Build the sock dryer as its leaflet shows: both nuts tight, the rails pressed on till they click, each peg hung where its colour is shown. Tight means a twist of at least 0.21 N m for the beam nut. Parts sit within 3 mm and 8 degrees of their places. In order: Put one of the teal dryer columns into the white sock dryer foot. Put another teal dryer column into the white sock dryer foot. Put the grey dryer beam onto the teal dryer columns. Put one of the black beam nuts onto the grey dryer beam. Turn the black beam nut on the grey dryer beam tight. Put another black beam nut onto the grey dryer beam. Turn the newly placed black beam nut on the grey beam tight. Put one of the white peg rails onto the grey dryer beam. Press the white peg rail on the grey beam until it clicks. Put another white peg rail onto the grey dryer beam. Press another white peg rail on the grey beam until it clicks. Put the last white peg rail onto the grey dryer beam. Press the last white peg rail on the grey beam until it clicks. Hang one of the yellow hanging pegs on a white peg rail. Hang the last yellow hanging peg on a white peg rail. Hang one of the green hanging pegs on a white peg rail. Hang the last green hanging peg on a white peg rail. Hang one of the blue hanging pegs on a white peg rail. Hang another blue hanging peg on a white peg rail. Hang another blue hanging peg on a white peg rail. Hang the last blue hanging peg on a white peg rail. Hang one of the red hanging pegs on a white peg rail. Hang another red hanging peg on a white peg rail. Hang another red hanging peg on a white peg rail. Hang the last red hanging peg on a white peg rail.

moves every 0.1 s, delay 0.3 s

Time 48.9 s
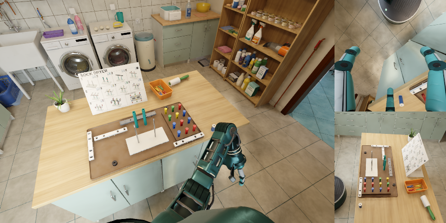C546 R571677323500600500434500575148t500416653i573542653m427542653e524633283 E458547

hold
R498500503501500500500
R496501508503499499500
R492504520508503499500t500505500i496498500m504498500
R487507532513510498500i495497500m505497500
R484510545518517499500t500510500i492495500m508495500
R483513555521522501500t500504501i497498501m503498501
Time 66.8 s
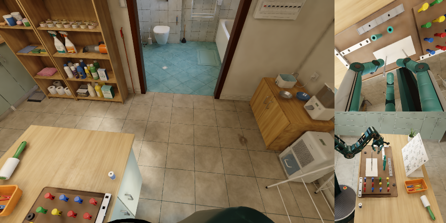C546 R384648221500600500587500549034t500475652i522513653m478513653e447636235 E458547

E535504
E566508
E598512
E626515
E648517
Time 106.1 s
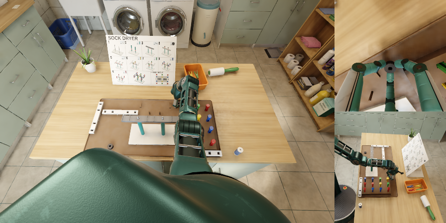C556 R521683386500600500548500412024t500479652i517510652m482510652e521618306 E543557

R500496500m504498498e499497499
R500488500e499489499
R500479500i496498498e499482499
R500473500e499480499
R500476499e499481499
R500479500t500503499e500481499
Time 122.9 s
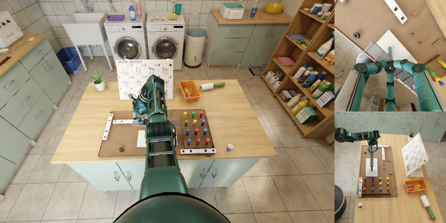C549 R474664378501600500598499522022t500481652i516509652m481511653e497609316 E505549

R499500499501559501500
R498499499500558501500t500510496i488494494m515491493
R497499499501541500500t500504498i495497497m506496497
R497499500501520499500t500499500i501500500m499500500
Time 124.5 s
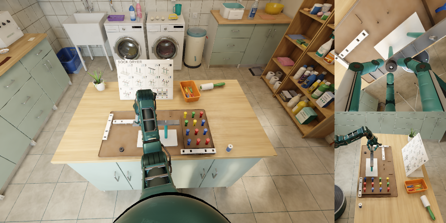C549 R474664377500600500546500411037t500474652i524514653m477514653e494627301 E505549

R500499501500442501500t500501501i498499500m502499500
R500499501500446501500t500506501i494496500m507496500
R500499501500450500500t500506500i495497499m505497499
R500499501499459500500t500505498i493496497m507496497
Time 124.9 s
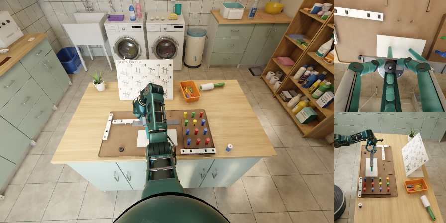C549 R474664377501600500596499471037t500474652i523514653m476514653e497620308 E505549

R499499500499475500500t500501500i497498500m503498500
R499499500500496500500i497498501m500500501
R500500500500521500500t500504499i498499499m505497498
R500501500500538500500t500509496i492495495m511493494
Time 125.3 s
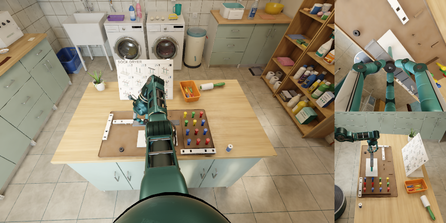C549 R474664378500600500589500545025t500479652i517510651m481511652e496600321 E505549

R500501499500549500500t500513493i486492491m517490490
R500500499500555500500t500512494
R500500499501558500500t500511495
R500500500501559500500m515491492
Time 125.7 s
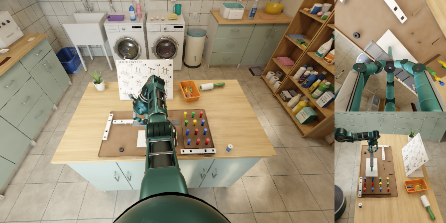C549 R474664378501600500598500522023t500480652i516509652m482511653e497609316 E505549

R500500499501559500500
R500500499500557500500t500509496i489494494m513493493
R500500500500541501500t500504499i495497498m506497498
R500499500501520500500t500499500i501500500m499500500
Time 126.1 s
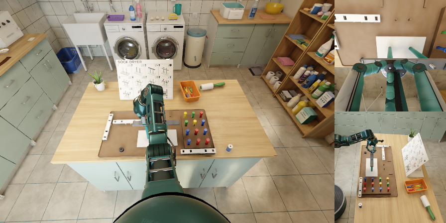C549 R475664378501600500583499444022t500481651i516509651m482510652e496624305 E505549

hold
R499500500500499499500t500498500i501501500m499501500
R499501500499481500500t500498500i501501500m499501500
R500501500499459500500t500496500i503502500m497502500
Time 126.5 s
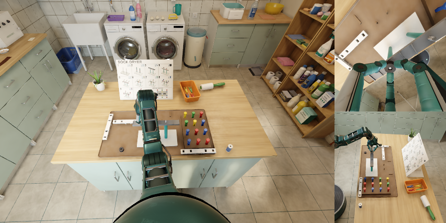C549 R475664377499600500538501407024t500480652i517510651m481511652e493628300 E505549

R501500500500446500500i502501499m498501499
R500499500500443500500i502501500
R500499500500442500500t500498500i502501500m499501500
R500500501500442501500t500500501i501501502m500500501
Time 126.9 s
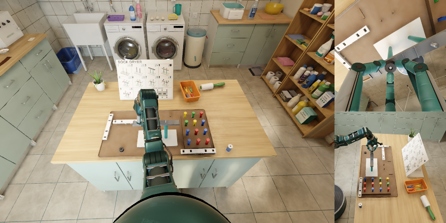C549 R475664377500600500561500421029t500478652i519511652m479512653e495626302 E505549

R500500501499446501500t500506501i496498501m505497501
R500499501499450500500t500503500i499500500m502499500
R500499500500459500500t500505498i493496497m507496497
R500499499500475500500t500501500i497498500m503498500
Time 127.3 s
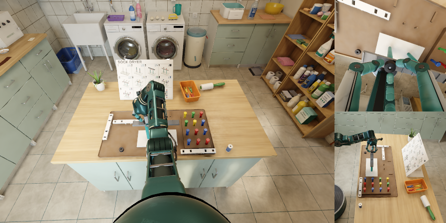C549 R474664378501600501600499492034t500475652i521512652m478513652e498617311 E505549

R500500499500496500500t500499500m499500500
R501499500500521500500t500501499i500500501m502499499
R501500500500538500500t500507497i493496496m509495496
R500501500500549500500t500512495i488493492m514492492
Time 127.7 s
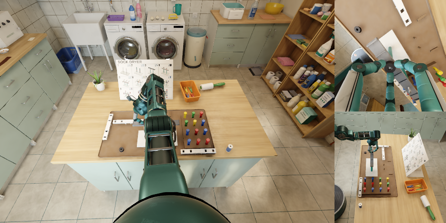C549 R474664378500600500588500548025t500478652i517510652m481511652e497602320 E505549

R500500500500555500500t500512495i487492492m515491492
R499500499500558500500
R499500499501559500500i489494494
R499500500501559500500
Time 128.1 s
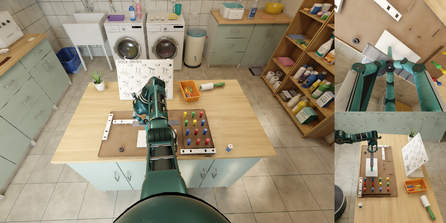C549 R475664378501600500600499493022t500480652i515509651m483510651e498617310 E505549

R499500500501557500500t500509496i490494495m512493494
R499500500501541500500t500504499i496498498m505497498
R499500500501520500500t500499500i501500500m499500500
R499500501t500499500
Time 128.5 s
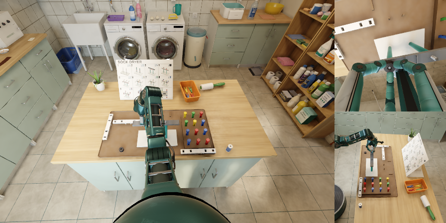C549 R475664377500600500561500421022t500480651i515509651m483510651e494627301 E505549

R499501501499499499500t500498500i501501500m499501500
R499501500499481499500t500498500i501501500m499501500
R499501500499459500500t500497500i502501500m498501500
R501500500500446500500i501501499
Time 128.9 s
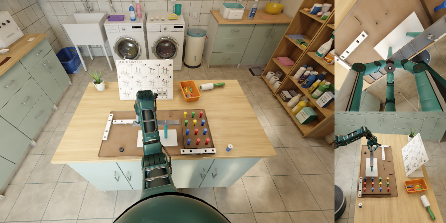C549 R475664377500600501537501407026t500479652i517510651m481511652e493628300 E505549

R501499501500442500500
R501500501500442500500
R500500501500443501500t500500501i502501502m500500501
R500500500500446501500t500506501i497498502m503498501
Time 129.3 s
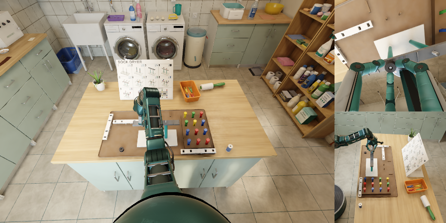C549 R475664377501600500582499443030t500476652i519511651m479512652e497623306 E505549

R499499501500450500500i494497501
R499499501499459500500i496498500m505497500
R500499500499475500500t500500499i496498500m505497500
R501499499500496500500t500506498i495497498m507496497
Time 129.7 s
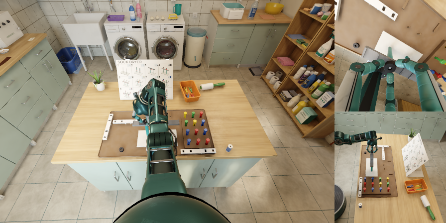C549 R474664378500600501598500520028t500478653i519511653m480512653e497608316 E505549

R501500500500521500500t500510495i489494494m512493493
R501500500500538500500t500511495i488493493m513492492
R501500500500549500500i488493493
R501500500500555500500t500511495i486492492m515491492
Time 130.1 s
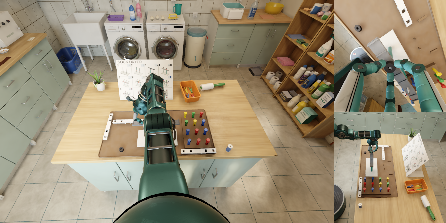C549 R474664378500600500590500543024t500480653i517510653m482511654e497605318 E505549

R500500499500558500500t500512495i485491492m516490491
R500500499501559500500i484491491m517490490
R500500499501559500500t500512495
R500500499500558500500t500510495i486492492m515491492
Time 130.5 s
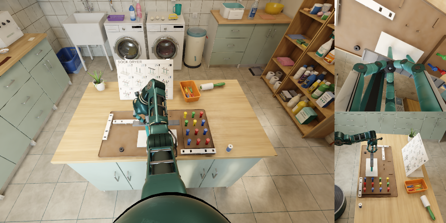C549 R475664378501600500598499483022t500481652i516509652m482510653e498617310 E505549

R499499499500541500500t500504498i494497497m506496497
R498499499501519500500t500499500i501500500m499500500
R498499499500505500500t500499500
R499500499t500498500i501500500m499501500
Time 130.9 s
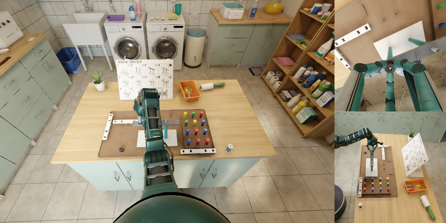C549 R475664377500600500552500415022t500482652i516509652m482510652e494627301 E505549

Rt500498500i501500500m498501500
R499500499500500500500t500495500i503502499m496502500
R499500499t500495500i505503499
Rt500496500i506503499
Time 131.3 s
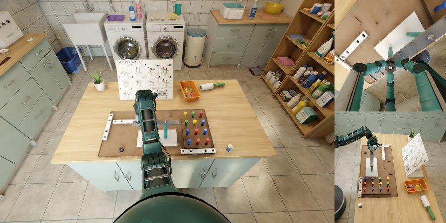C549 R474664377500600500537500407026t500480652i518511653m481511653e493628300 E505549

R500500500500498500500t500498500i503502500
R501500500500481499500
R502501500500459499500i499500501
R502500500500446500500
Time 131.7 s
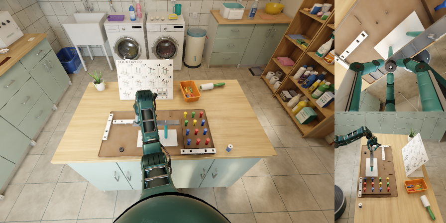C549 R474664377500600500537500407035t500475652i523513652m477513653e493628300 E505549

R502500501500442501500
R501500501499442501500
R500500501499442500500t500501501i498499500m502499500
R500499501500446500500t500506501i493496500m506496500
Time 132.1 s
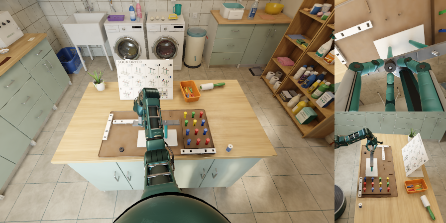C549 R475664377501600500582500443037t500474652i524514653m477513653e497623305 E505549

R500499501500451501500t500510500i495497500m505497500
R500499500500460501500t500506500i495497500m505497500
R500499499500475500500t500501499i495497499m505497499
R501500499500496500500t500506497i494496497m507496497
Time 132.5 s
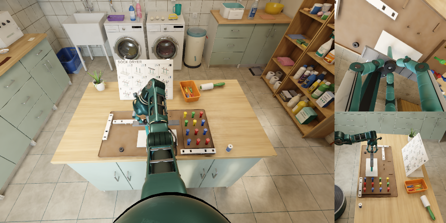C549 R475664378501600501598499520029t500477653i520512653m480512653e497608316 E505549

R501500500500520500500t500511495i489493494m512493494
R500499500500538500500t500515493i484491490m517490490
R500499500500549500500i485491491
R500499500500555500500
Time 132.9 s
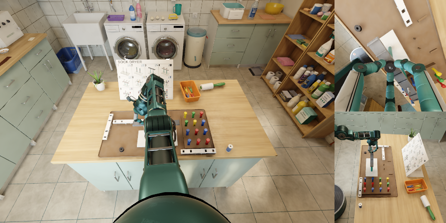C549 R475664378500600501590500543023t500479653i517510653m483510653e497606318 E505549

R500499499500558500500i486492492
R500499499501559500500m516490491
R500499500501559500500
R500499500501557500500t500512495i488493494m513492493
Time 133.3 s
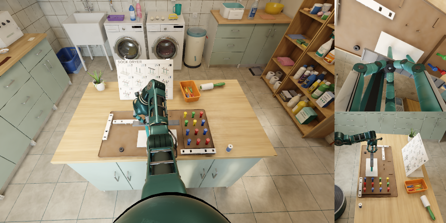C549 R475664377501600500599499483021t500480652i516509652m483510652e498618310 E505549

R500499501501541500500t500505498i495497498m506496497
R500499501501520500500t500499500i501500500m500500499
R500500500m499500500
R500500500500498500500t500498500i501501500m499500500
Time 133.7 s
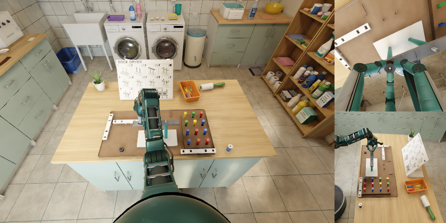C549 R475664377500600500553500415022t500481652i516509652m483510652e494627301 E505549

R500501500499480500500t500497500i502501500m499500500
R500501500499459500500t500495500i504502500m497502500
R500500500499447500500t500495500i505503500m496502500
R500500500500443500500
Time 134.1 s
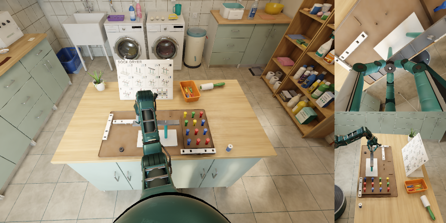C549 R475664377500600501538501407026t500479652i517510652m480511653e493628300 E505549

R501500501500442500500
R500500501500442501500t500502500i499499500m503498499
R500499501499445501500t500508500i493496500m505497499
R500499500499449500500t500511500i491495500
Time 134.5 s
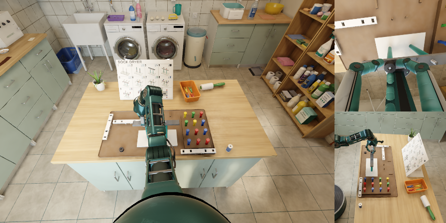C549 R475664377501600500592499461036t500473653i522513652m477513653e497620308 E505549

R500499500500459500500t500505500i496498500m504498500
R500499499500476500500t500500499i496498500m504498500
R501499500500498500500t500505498i496498498m504498498
R501500500500523500500t500510496i489494495m509495495
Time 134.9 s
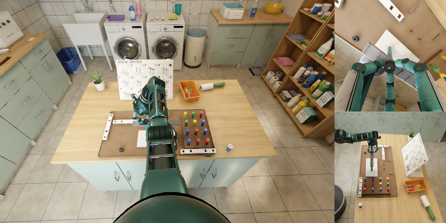C549 R475664378500600500593499536025t500479654i517510653m481511652e497603319 E505549

R501500500500540500500t500515494i484491491m515491492
R501500500500550500500
R501500500500556500500t500514493i483490490m516491491
R501500500501559500500t500514494
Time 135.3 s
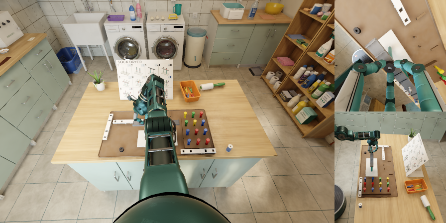C549 R475664378500600500596500528023t500480653i516509653m482510652e497610316 E505549

R501500500501559500500
R500500500501559500500
R500500500500557500500t500511496i487492493m513493494
R500500500501539500500t500504499i495497498m505497498
